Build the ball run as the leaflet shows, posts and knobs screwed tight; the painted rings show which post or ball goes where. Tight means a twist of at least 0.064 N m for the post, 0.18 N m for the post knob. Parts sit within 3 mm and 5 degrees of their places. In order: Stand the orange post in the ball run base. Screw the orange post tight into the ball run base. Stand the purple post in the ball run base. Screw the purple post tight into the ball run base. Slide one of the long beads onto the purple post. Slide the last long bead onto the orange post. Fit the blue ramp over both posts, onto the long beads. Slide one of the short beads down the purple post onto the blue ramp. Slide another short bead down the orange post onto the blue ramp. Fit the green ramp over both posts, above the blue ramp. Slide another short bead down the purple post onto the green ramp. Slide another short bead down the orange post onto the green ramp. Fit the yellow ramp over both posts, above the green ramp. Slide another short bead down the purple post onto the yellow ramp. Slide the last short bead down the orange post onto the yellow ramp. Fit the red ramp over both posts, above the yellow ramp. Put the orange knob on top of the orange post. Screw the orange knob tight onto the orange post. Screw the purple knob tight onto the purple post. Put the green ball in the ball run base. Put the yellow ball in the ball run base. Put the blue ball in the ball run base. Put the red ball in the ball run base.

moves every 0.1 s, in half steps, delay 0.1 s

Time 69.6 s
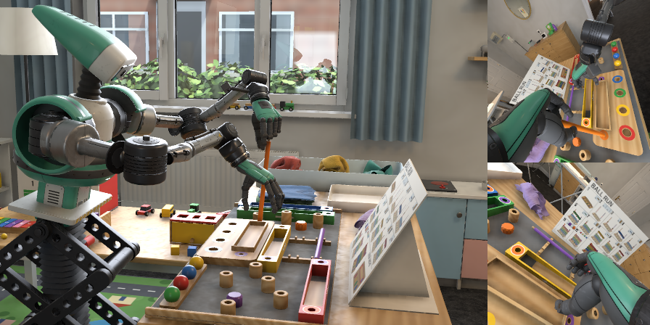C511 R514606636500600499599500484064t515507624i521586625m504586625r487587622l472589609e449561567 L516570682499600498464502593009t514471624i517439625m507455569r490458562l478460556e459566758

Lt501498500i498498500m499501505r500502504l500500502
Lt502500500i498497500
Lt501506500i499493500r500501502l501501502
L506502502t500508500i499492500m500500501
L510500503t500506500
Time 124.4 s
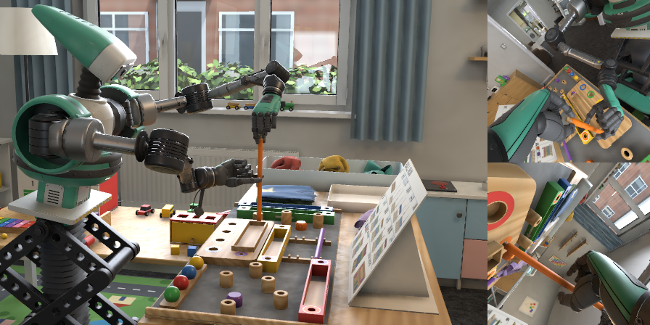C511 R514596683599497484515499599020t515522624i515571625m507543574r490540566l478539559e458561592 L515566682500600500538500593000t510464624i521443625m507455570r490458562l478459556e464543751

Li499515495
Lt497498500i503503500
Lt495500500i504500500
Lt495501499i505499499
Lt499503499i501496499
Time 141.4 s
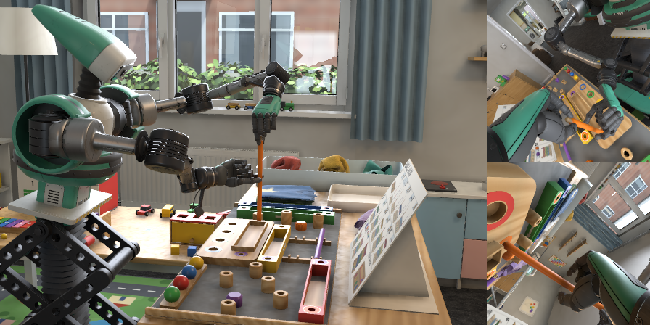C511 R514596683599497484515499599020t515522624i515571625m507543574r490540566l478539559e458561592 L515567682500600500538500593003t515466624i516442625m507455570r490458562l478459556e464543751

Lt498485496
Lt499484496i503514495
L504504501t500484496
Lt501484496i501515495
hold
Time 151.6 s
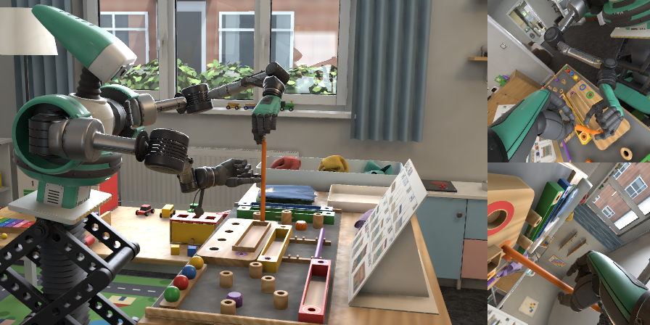C511 R513596683599497484515499599020t515522624i515571625m507543574r490540566l478539559e458561592 L515567682500600500538500593000t516459623i521449623m507455570r490458562l478459556e464543751

Li500509497
Lt490503500i504496501
Lt487505500i505494501
Lt490506500i504493501
Lt497507500i499493501
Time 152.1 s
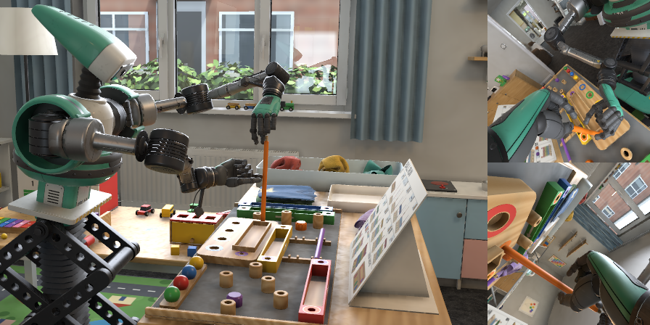C511 R513596683599497484515499599020t515522624i515571625m507543574r490540566l478539559e458561592 L515567682500600500538500593000t507462624i526446624m507455570r490458562l478459556e464543751

Lt504507500i493493501
L504504501t509505499i490494500
Lt509501499i492498500
Lt506496499i496504499
Lt502489498i500512498
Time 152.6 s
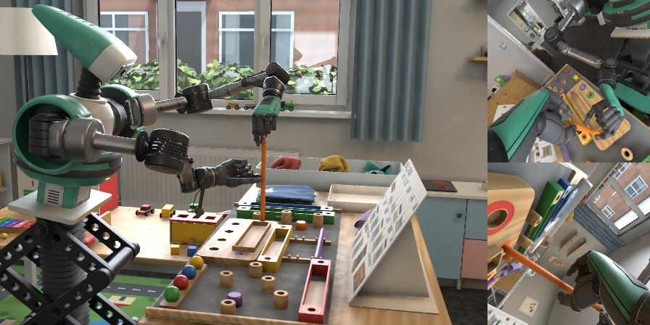C511 R514596683599497484516499599020t515522624i515571625m507543574r490540566l478539559e458561592 L515567682500600500538500593008t515469624i517438625m507455570r490458562l478459556e464543751

Lt501485496i502515496
Lt498488497i502512496
Lt497492498
hold
Lt497492497i502507497
Lt497491497
L504504501t497490497i502507497
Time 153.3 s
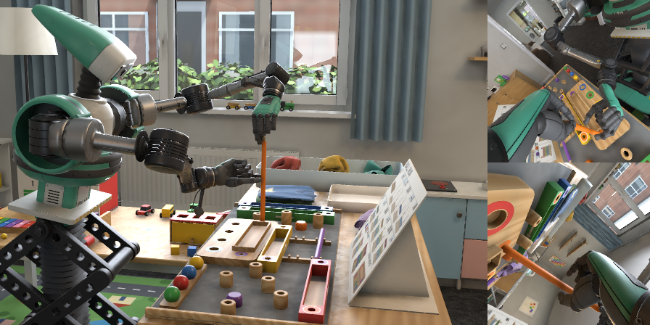C511 R513596683599497484515499599020t515522624i515571625m507543574r490540566l478539559e458561592 L515567682500600500538500593000t516460623i518449623m507455570r490458562l478459556e464543751

Lt497490498i502508498
Lt497490498
Li501509497
Lt490502500i503497501
Lt488504500i505494501
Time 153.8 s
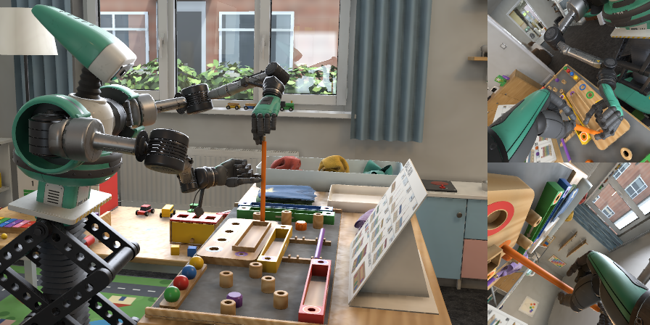C511 R513596683599497484515499599020t515522624i515571625m507543574r490540566l478539559e458561592 L515567682500600500538500593000t515459624i523450624m507455570r490458562l478459556e464543751

Lt489505500i505493501
Lt495506500i501494501
Lt502507499i495494500
Lt508506499i490494500
Lt509504499i490496500
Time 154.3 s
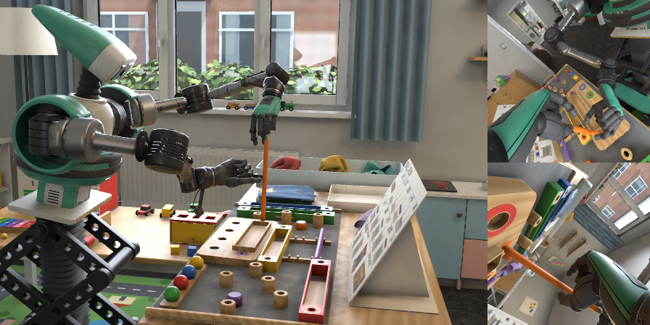C511 R513596683599497484516499599020t515522624i515571625m507543574r490540566l478539559e458561592 L515567682500600500538500593004t507467625i525442625m507455570r490458562l478459556e464543751

Lt507498499i494501499
Lt503491498i499509498
Lt501486497i502514496
Lt498487497i502514496
hold
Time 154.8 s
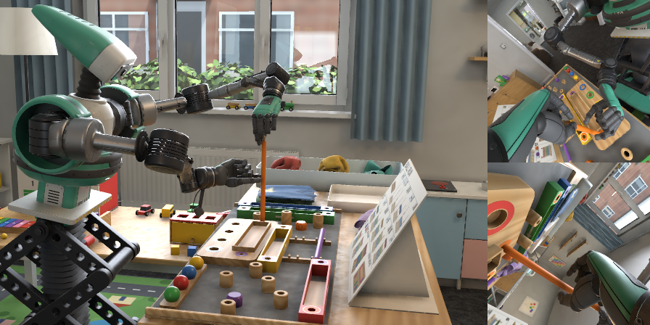C511 R514596683599497484516499599020t515522624i515571625m507543574r490540566l478539559e458561592 L515567682500600500538500593000t516462622i517446623m507455570r490458562l478459556e464543751

Lt497492498i501506498
Li502506498
Lt498491498
Lt498490497i503507497
hold
Lt497490497i501508497
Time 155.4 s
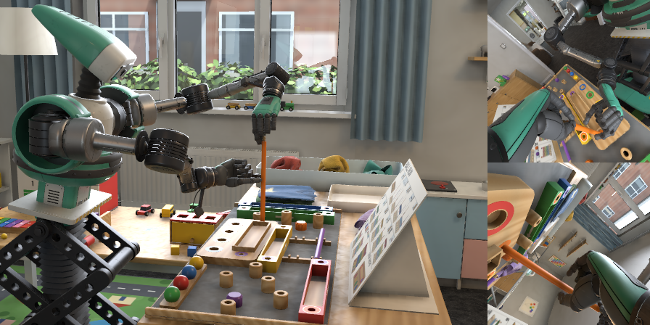C511 R513596683599497484515499599020t515522624i515571625m507543574r490540566l478539559e458561592 L515567682500600500538500593000t516459623i520449623m507455570r490458562l478459556e464543751

Lt497490498
Lt491502501i503497502
Lt489503500i505496501
Lt489505500i507495501
Lt493505500i503495501
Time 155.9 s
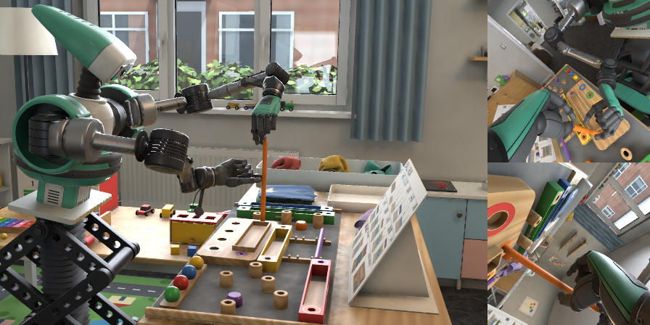C511 R513596683599497484516499599020t515522624i515571625m507543574r490540566l478539559e458561592 L514567682500600500538500593000t509461624i525447624m507455570r490458562l478459556e464543751

Lt500506500i498494501
Lt506506499i492494500
L504504501t509505499i489495499
Lt508501499i492499499
Lt505495499i497505499
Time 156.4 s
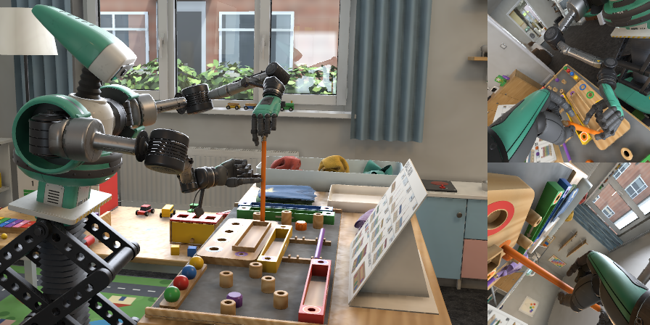C511 R514596683599497484516499599020t515522624i515571625m507543574r490540566l478539559e458561592 L515567682500600500538500593008t514469624i518438625m507455570r490458562l478459556e464544751

Lt502488498i501512498
Lt501485497i502515497
Lt498489497i502511497
hold
Lt497492497i502507497
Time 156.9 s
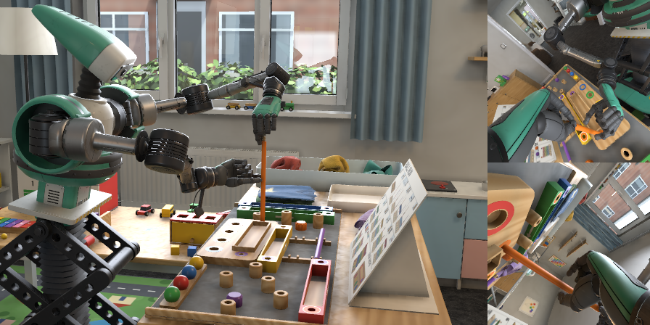C511 R514596683599497484515499599020t515522624i515571625m507543574r490540566l478539559e458561592 L515567682500600500538500593000t516460623i517449623m507455570r490458562l478459556e464544751

hold
Lt497491498i502507497
Lt497490498
Li502508497
Lt497490497
Lt497490497
Lt489503500i503496501
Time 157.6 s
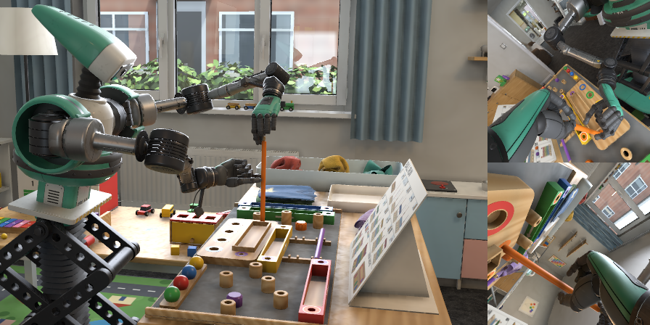C511 R513596683599497484515499599020t515522624i515571625m507543574r490540566l478539559e458561592 L515567682500600500538500593000t516459624i522450624m507455570r490458562l478459556e464543751

Lt487505500i505494501
Lt489505500
Lt497506500i501494501
Lt504506500i495494501
Lt508506499i490494500
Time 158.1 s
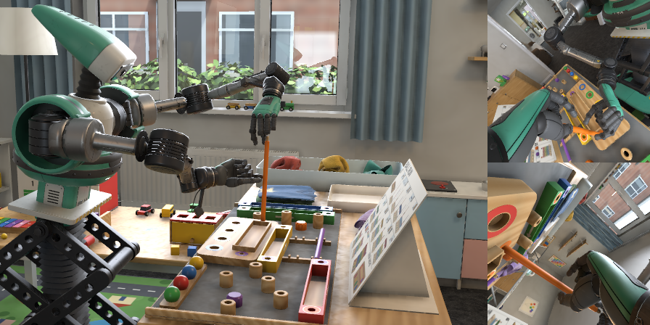C511 R513596683599497484516499599020t515522624i515571625m507543574r490540566l478539559e458561592 L515567682500600500538500593000t506464625i527443625m507455570r490458562l478459556e464543751

L504504501t508503499i490496500
Lt506497499i495503499
Lt503490498i499510498
Lt502485497i502515496
Lt498487497i502513496
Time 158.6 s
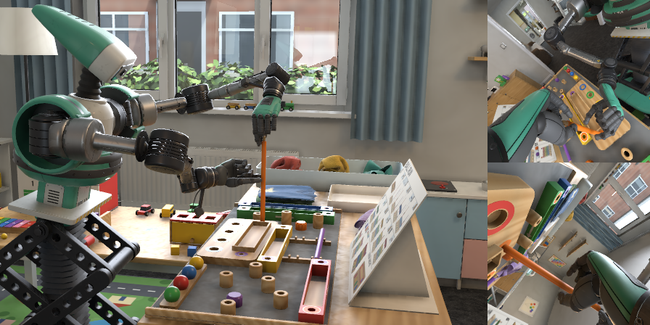C511 R514596683599497484516499599020t515522624i515571625m507543574r490540566l478539559e458561592 L515567682500600500538500593000t516463623i516445624m507455570r490458562l478459556e464544751

hold
hold
Lt497492497i502507497
Lt497491497
Lt497490497i503507497
Lt497490498i502507498
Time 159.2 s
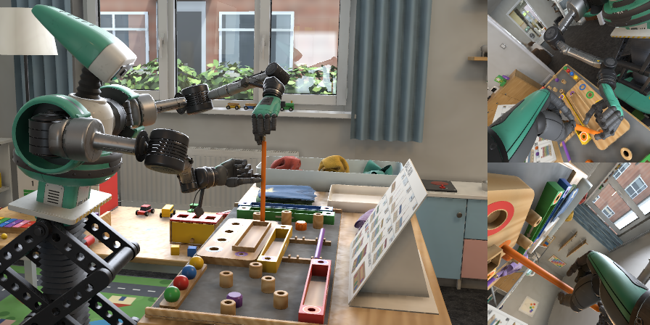C511 R513596683599497485515499599020t515522624i515571625m507543574r490540566l478539559e458561592 L515567682500600500538500593000t516459623i519449623m507455570r490458562l478459556e464544751

Lt497490498i502508498
Li501509497
Lt490502500i503498501
Lt488504500i504495501
Lt489505500i505493501
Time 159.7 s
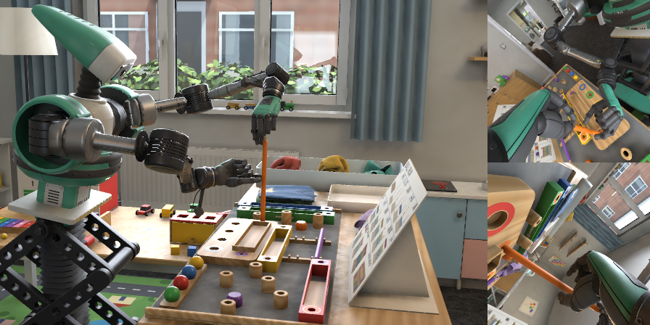C511 R513596683599497484515499599020t515522624i515571625m507543574r490540566l478539559e458561592 L515567682500600500538500593000t511460624i524450624m507455570r490458562l478459556e464544751

Lt495505500i503494501
Lt501506499i497494500
Lt507506499i491494500
Lt509505500i489495500
Lt507500500i493500500
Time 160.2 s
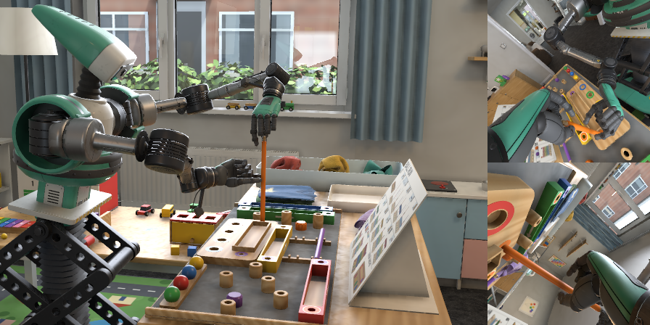C511 R514596683599497484516499599020t515522624i515571625m507543574r490540566l478539559e458561592 L515567682500600500538500593007t511469624i521439625m507455570r490458562l478459556e464544751

Lt504493499i498507499
Lt502486497i501514497
Lt501485496i502514496
Lt498490497i502510497
hold
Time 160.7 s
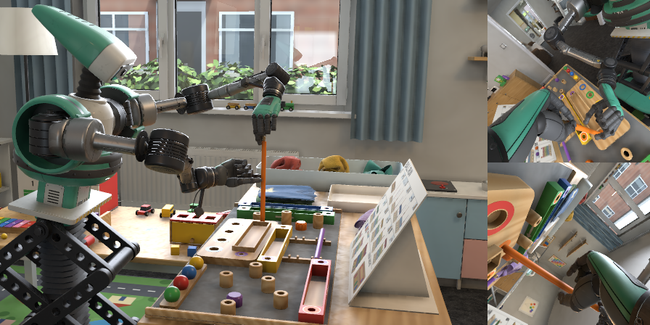C511 R514596683599497484515499599020t515522624i515571625m507543574r490540566l478539559e458561592 L515567682500600500538500593000t517460623i517449623m507455570r490458562l478459556e464544751

Lt497492497
Lt497491497i502507497
Lt497490497
Lt497490498i502507497
Lt497490498i501508497
Lt497489497i501508497
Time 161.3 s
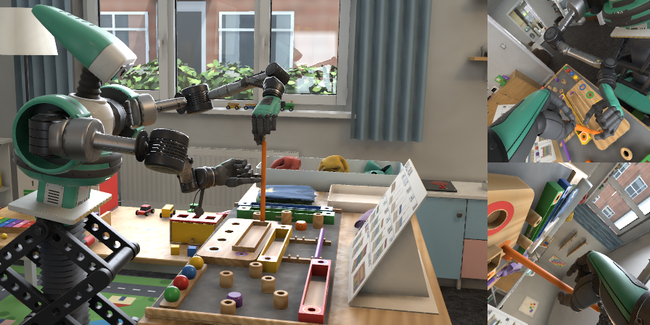C511 R513596683599497484515499599020t515522624i515571625m507543574r490540566l478539559e458561592 L515567682500600500538500593000t516459624i521449623m507455570r490458562l478459556e464544751

hold
Lt489503500i504496501
Lt487505500i505494501
Lt490506500i505493501
Lt498507500i500493501
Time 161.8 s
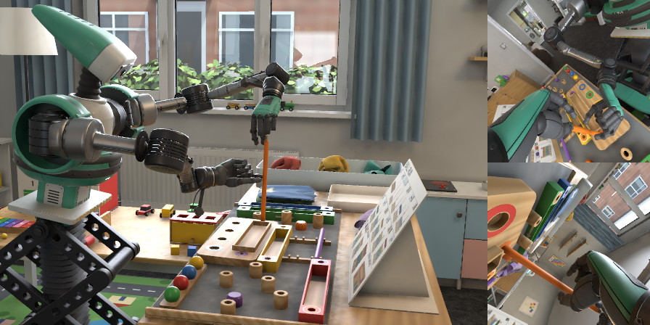C511 R513596683599497484516499599020t515522624i515571625m507543574r490540566l478539559e458561592 L515567682500600500538500593000t506463624i527445624m507455570r490458562l478459556e464544751

Lt505507500i494494501
Lt509505499i489495500
Lt508501499i491498499
Lt505496499i496504499
Lt502489498i500511498
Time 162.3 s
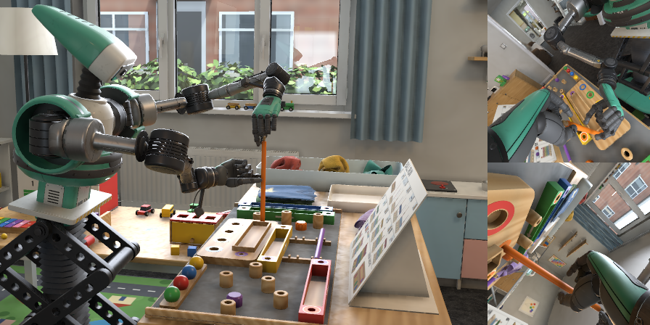C511 R514596683599497484516499599020t515522624i515571625m507543574r490540566l478539559e458561592 L515567682500600500538500593008t515469624i516438624m507455570r490458562l478459556e464544751

L503504502t501485497i502515497
L503504502t498488497i502512496
hold
hold
Lt497492497i502507497
Lt497491497
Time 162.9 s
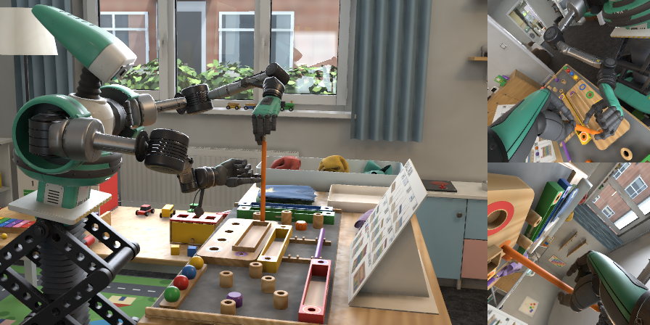C511 R513596683599497484515499599020t515522624i515571625m507543574r490540566l478539559e458561592 L515568682500600500538500593000t516460623i517449623m507455570r490458562l478459556e464544751

Lt497490498i502507498
Li502508498
Lt497490498
hold
Lt490502500i503497501
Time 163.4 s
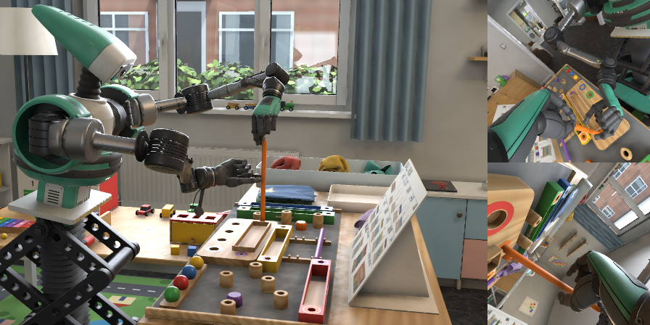C511 R513596683599497484515499599020t515522624i515571625m507543574r490540566l478539559e458561592 L515567682500600500538500593000t515459624i522450624m507455570r490458562l478459556e464544751

Lt488504500i505495501
Lt489505500i506494501
Lt495506500i502494500
Lt502507500i495494500
Lt508506499i490494500
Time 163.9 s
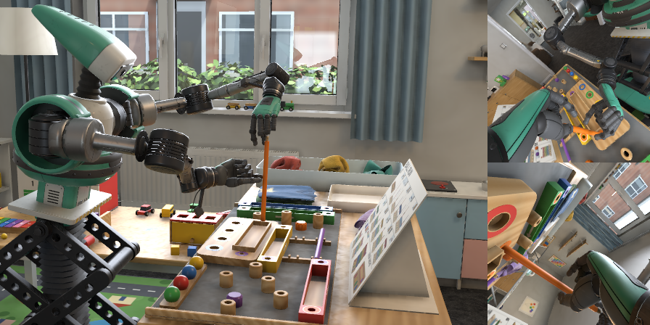C511 R513596683599497484516499599020t515522624i515571625m507543574r490540566l478539559e458561592 L515568682500600500538500593004t507467625i525442625m507455570r490458562l478459556e464544751

Lt509503499i490496500
Lt507498499i494501499
Lt503492498i499509498
Lt502486497i502514497
Lt498487497i502514497
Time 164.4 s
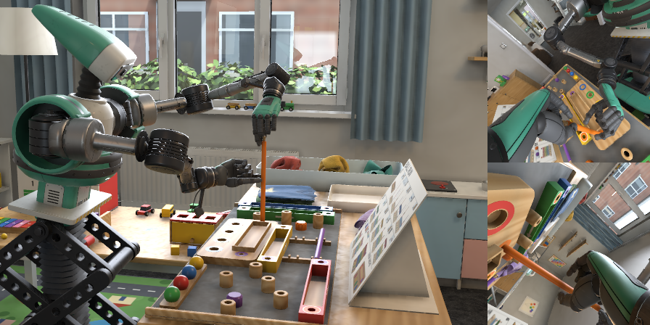C511 R514596683599497484516499599020t515522624i515571625m507543574r490540566l478539559e458561592 L515568682500600500538500593000t516464623i516444624m507455570r490458562l478459556e464544751

hold
Li501507497
Lt497492497i502507497
Lt497491497
Lt498490497i503507497
hold
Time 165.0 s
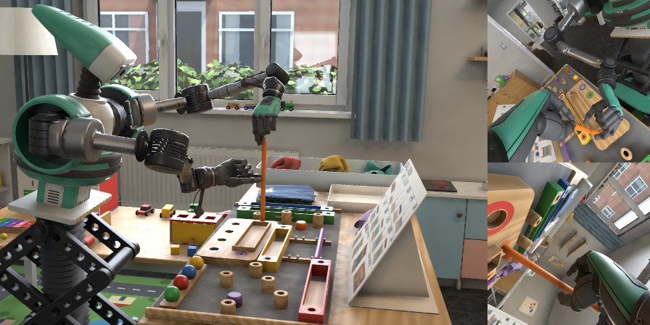C511 R513596683599497484515499599020t515522624i515571625m507543574r490540566l478539559e458561592 L515567682500600500538500593000t515460623i518449623m507455570r490458562l478459556e464544751

Lt497489498
Li500508497
Lt490502501i503497502
Lt489504500i505496501
Lt489505500i506494501
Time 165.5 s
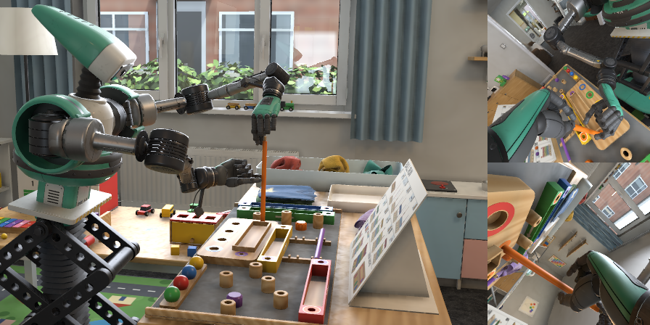C511 R513596683599497484515499599020t515522624i515571625m507543574r490540566l478539559e458561592 L515567682500600500538500593000t511460625i523449624m507455570r490458562l478459556e464544751

Lt494505499i503495500
Lt500506499i498494500
L504504501t506506499i492494500
Lt509505499i490495500
Lt508500500i492499500
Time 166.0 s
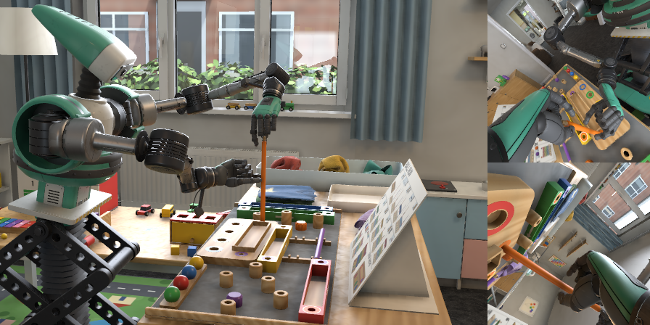C511 R514596683599497484516499599020t515522624i515571625m507543574r490540566l478539559e458561592 L515568682500600500538500593007t510469624i521439625m507455570r490458562l478459556e464544751

Lt505494499i497506499
Lt502487498i501512498
Lt501485496i502515496
Lt497489497
hold
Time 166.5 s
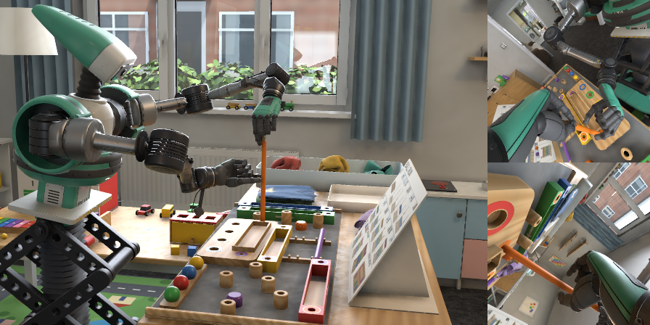C511 R514596683599497484515499599020t515522624i515571625m507543574r490540566l478539559e458561592 L515568682500600500538500593000t516460623i517449623m507455570r490458562l478459556e464544751

Li502507497
Lt497492497
Lt497491497i502507497
Li502507497
Lt497490498i502508497
Lt497490498
Lt497490498
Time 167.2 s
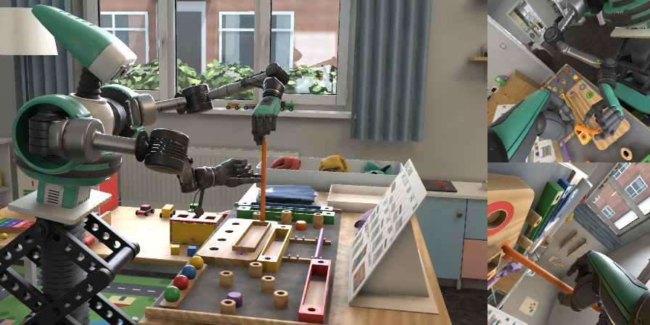C511 R513596683599497484515499599020t515522624i515571625m507543574r490540566l478539559e458561592 L515568682500600500538500593000t516459623i521449623m507455570r490458562l478459556e464544751

Lt490503500i504497501
Lt487505500i506495501
Lt489505500i506494501
Lt496506500i501494501
Lt503507500i494494501
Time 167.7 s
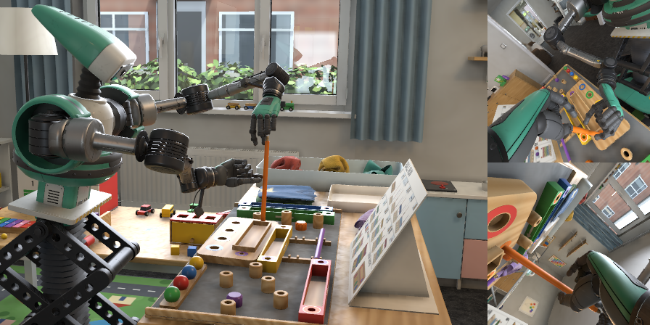C511 R513596683599497484516499599020t515522624i515571625m507543574r490540566l478539559e458561592 L515568682500600500538500593000t506463624i527444624m507455570r490458562l478459556e464544751

Lt509506499i490495500
L504504501t509503499i491497500
Lt506497499i495502499
Lt502490498i499510498
Lt501485497i502515496
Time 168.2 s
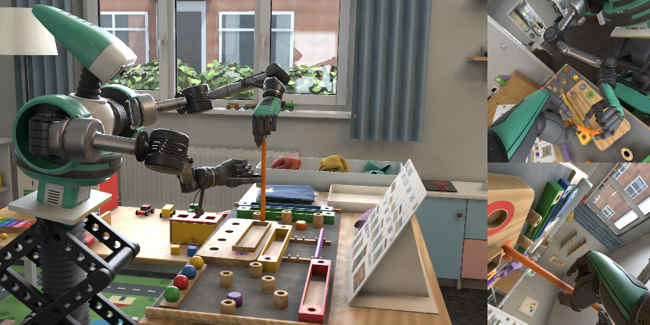C511 R514596683599497484516499599020t515522624i515571625m507543574r490540566l478539559e458561592 L515568682500600500538500593002t516466623i516442624m507455570r490458562l478459556e464544751

Lt498487497i502513496
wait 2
Lt497492497i502507497
Lt497491497
Lt497490498i503507498
hold
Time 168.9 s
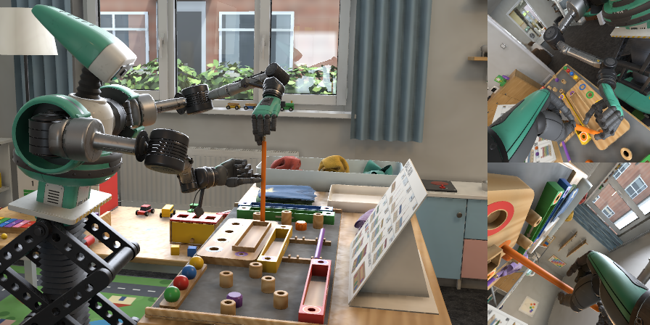C511 R513596683599497484515499599020t515522624i515571625m507543574r490540566l478539559e458561592 L515568682500600500538500593000t515460623i518449623m507455570r490458562l478459556e464544751

Lt498490498i502508498
Lt497490497
Lt491502500i503497501
Lt488504500i504495501
Lt489505500i506494501
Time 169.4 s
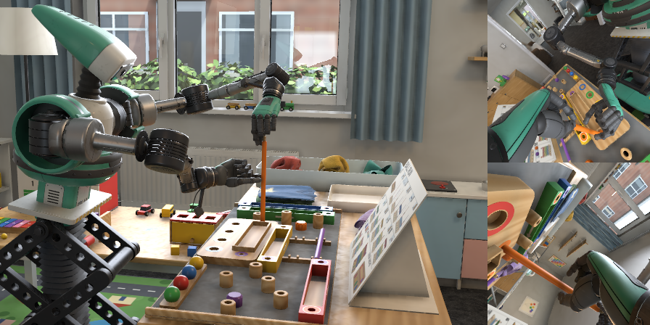C511 R513596683599497484515499599020t515522624i515571625m507543574r490540566l478539559e458561592 L515568682500600500538500593000t514459624i523450624m507455570r490458562l478459556e464544751

Lt494505500i502494501
Lt501506500i497494500
Lt507506499i491494500
Lt509505499i490496500
Lt507500499i493500500
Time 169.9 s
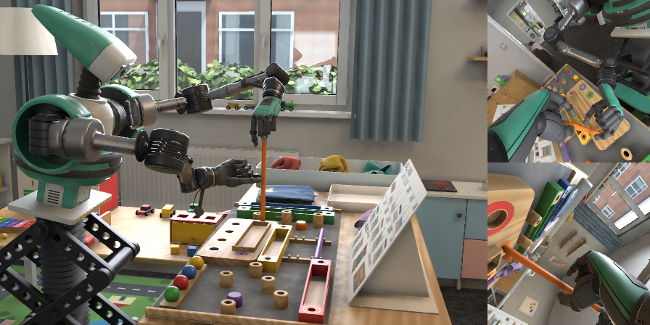C511 R514596683599497484516499599020t515522624i515571625m507543574r490540566l478539559e458561592 L515568682500600500537500593006t509468625i523440625m507455570r490458562l478459556e464544751

Lt504493498i498507498
Lt502486497i501514496
Lt501485497i502514496
L503504502t497490498
Li501507498
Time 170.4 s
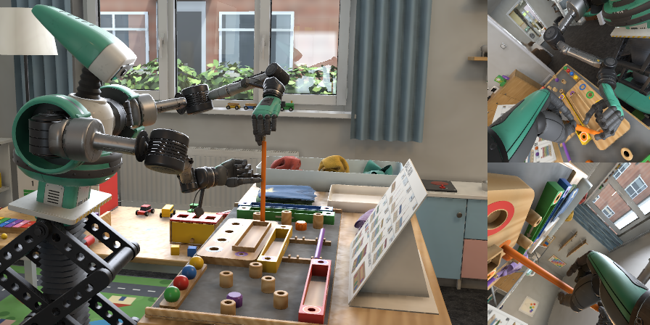C511 R514596683599497484515499599020t515522624i515571625m507543574r490540566l478539559e458561592 L515568682500600500538500593000t517460623i517449623m507455570r490458562l478459556e464544751

Lt497492497i502507497
hold
Lt497491497
Lt497490497i502508497
Lt497490498
Li502508498
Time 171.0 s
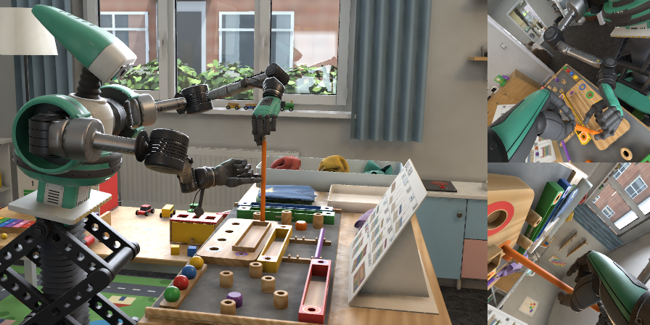C511 R513596683599497484515499599020t515522624i515571625m507543574r490540566l478539559e458561592 L515568682500600500538500593000t516459623i521449623m507455570r490458562l478459556e464544751

Lt497490498i500509497
Lt489503500i504497501
Lt487505500i506494501
Lt490506500i505493501
Lt497507500i499493500
